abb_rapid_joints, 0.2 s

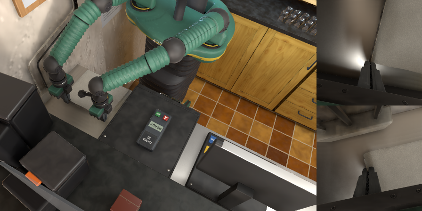R joints -1 71 -8 57 9 54 76, 629 -227 925, -2 0 -100, -99 -11 2, 2. L joints -4 80 45 49 -48 66 -45, 606 -17 940, -3 -1 -100, -99 -11 3, 2. Torso joints 780. Base. Camera 997 412 1966, -50 -22 -84, -55 83 11
T_ROB_R: MoveAbsJ [-1.0,70.7,-7.9,57.3,9.0,53.6,76.4], vmax, fine, tool0;
T_ROB_R: g_MoveTo 2.4;
T_ROB_L: MoveAbsJ [-3.7,79.6,44.5,49.4,-47.5,66.2,-44.7], vmax, fine, tool0;
T_ROB_L: g_MoveTo 1.9;
Set_torso [780.0];
Set_base [0.0,0.0,0.0];

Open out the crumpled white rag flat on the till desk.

T_ROB_R: MoveAbsJ [-0.7,73.4,-7.8,52.7,9.2,54.3,76.6], vmax, fine, tool0;
T_ROB_R: g_MoveTo 5.5;
T_ROB_L: MoveAbsJ [-5.1,81.5,43.7,45.6,-48.2,66.0,-45.8], vmax, fine, tool0;
T_ROB_L: g_MoveTo 0.0;
Set_base [-0.1,-0.1,0.0];
